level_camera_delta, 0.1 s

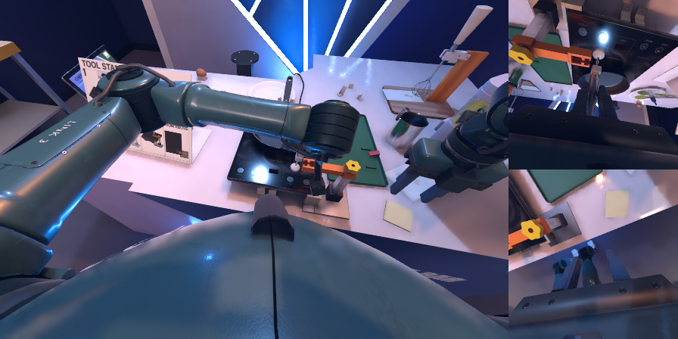R 326 342 190, 0 100 0, 94 -1 -34, 48. L 121 337 312, 10 80 60, -97 -4 22, 18. Base. Head 4 54. Camera 554, 0 81 59, 100 0 0

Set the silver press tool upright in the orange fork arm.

R500500500 L504501498501500503482 B500500500
